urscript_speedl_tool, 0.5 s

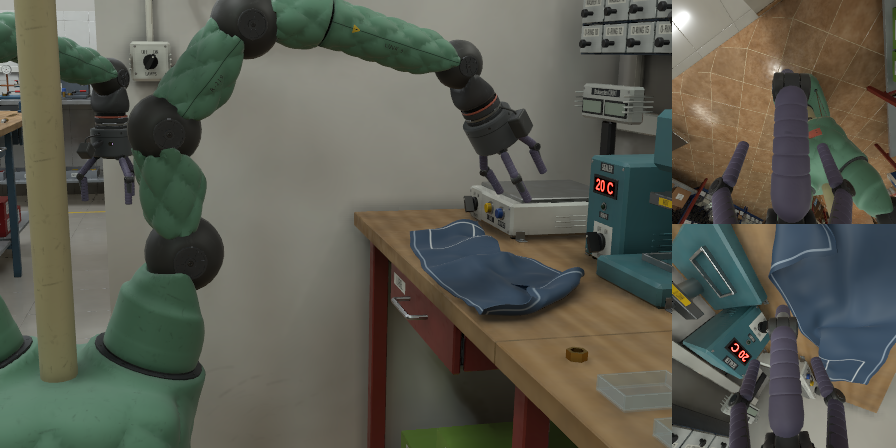R 318 220 1377, 51 83 23, -77 56 -32, 79. L -442 295 1622, 0 100 0, 98 0 19, 102. Camera 1269, 0 21 98, 100 -1 0

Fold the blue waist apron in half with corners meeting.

speedl(in_tool([0.110, 0.088, 0.096, 0.09, -0.39, -0.52]), a=5) # right
rq_move(96) # right
speedl(in_tool([0.000, 0.000, 0.000, 0.00, 0.00, 0.00]), a=5) # left
rq_move(0) # left
